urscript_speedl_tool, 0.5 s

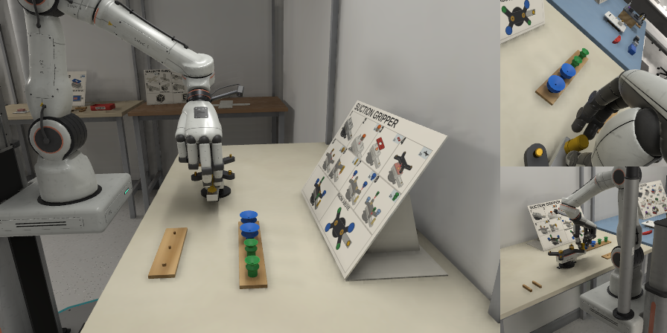R -106 309 850, -1 100 0, 13 0 -99, 27, tips 21 42 177, 34 90 178, 9 91 177, -14 57 93, -31 55 84. Base. Camera 1253, -1 31 95, 100 2 0

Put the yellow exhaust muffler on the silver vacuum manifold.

speedl(in_tool([-0.002, -0.002, 0.001, 0.00, 0.01, -0.92]), a=5)
rq_move(242)
set_thumb([0.000, 0.018, -0.001])
set_index([-0.001, -0.014, 0.000])
set_middle([0.000, -0.014, 0.000])
set_ring([0.000, 0.000, 0.002])
set_little([0.000, 0.000, 0.000])
set_base([0.000, 0.000, 0.000])
